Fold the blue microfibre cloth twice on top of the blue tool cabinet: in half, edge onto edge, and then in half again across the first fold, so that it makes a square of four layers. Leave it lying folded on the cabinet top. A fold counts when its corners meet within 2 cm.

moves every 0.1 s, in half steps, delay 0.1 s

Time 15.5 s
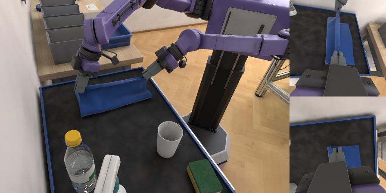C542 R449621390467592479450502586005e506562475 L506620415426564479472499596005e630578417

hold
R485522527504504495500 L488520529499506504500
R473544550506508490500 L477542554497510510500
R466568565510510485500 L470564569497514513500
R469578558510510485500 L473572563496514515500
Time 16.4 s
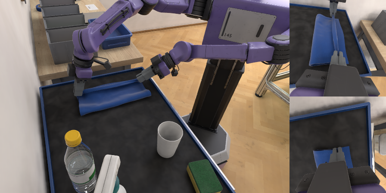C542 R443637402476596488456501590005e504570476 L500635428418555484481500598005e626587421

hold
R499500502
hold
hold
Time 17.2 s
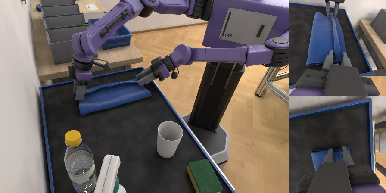C542 R443638402477597489457500590041e504571475 L501637428417554485482500598040e626589421

hold
L500498500
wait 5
R501498498
R503498497
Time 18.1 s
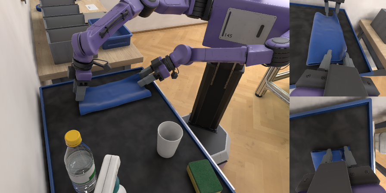C542 R443638402477597489457500590041e504571475 L500637428417554485482500598040e626589421

hold
hold
hold
R502476501499496502500 L500478500
R502454501499488502500e492482522 L501456498
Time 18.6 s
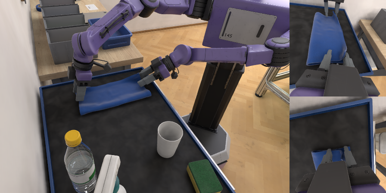C542 R443638401477597489457500590041e504571475 L500637428417554485482500598040e626589421

R502448501495476503500 L504432498
R500462503492466504500 L510424498501498498500
R500476500490460505500 L524426494501496496500e520458480
R500482500490458505500 L539436485502494494500
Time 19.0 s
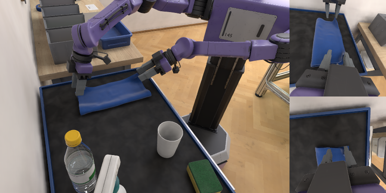C542 R443631402477596483447502584041e502568480 L501627428418554485482500598040e627583419

R501482498490456505500 L558454478502492494500
R503480497490456505500 L570468473504492493500
R504482498489456504500 L579480472502490491500
R504484495489458504500 L581484472502490491500e561474460
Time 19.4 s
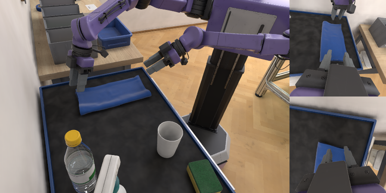C542 R443628401480594472426504567041e499567487 L510618425420557482478500597040e634576413

R506488492489458504500 L581488472502490491500e561478462
R509494487490456505500 L580488471504490493500e564478465
R510498485492456504500 L581488469502490491500e561474471
R513502485492456504500 L581488469502490491500e565476473
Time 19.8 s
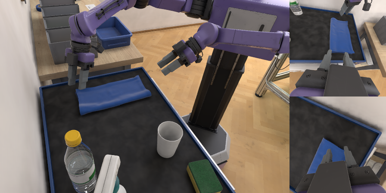C542 R444626400486591462411506545041e497568491 L524615420424561478472499596040e645571406

R512504486490458505500 L583486471502490491500e565476476
R510506488489456504500 L583488471503490490500e568476479
R509506487489456504500 L581488472503490490500
R509508487489456504500 L580488471502492491500
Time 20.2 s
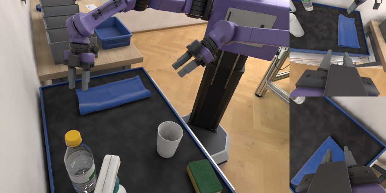C542 R446626397496589454402505519041e497572491 L538612415429565475466500594040e657567402

R512508486490458505500 L577488471504492493500
R512506486490458505500 L573490473504492493500e563484491
R512504486490458505500 L563492478504492493500e552490494
R509504487490458505500 L551494480502494494500
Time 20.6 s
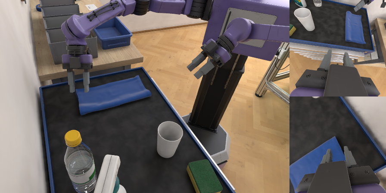C542 R448628395506586449400503493041e497575488 L552610410433569472462499592040e668563400

R506504490492472504500 L530496486501496496500
R502504494496486502500 L514498493
hold
hold
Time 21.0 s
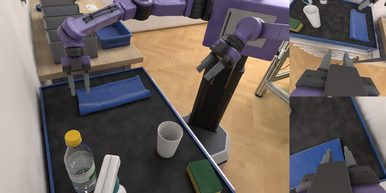C542 R449628393514584447404500474041e499578483 L559609407435571471459500591040e674562399

hold
R499518502498500499500
R497538503
R497550503
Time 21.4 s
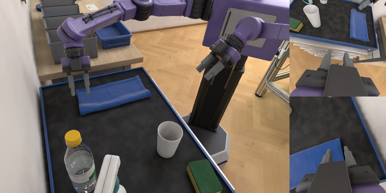C542 R449629393515584447404500473041e499579483 L559609408436571471459500591040e674562399

R497548503497500500500
R499538502
R499528502
R500516500
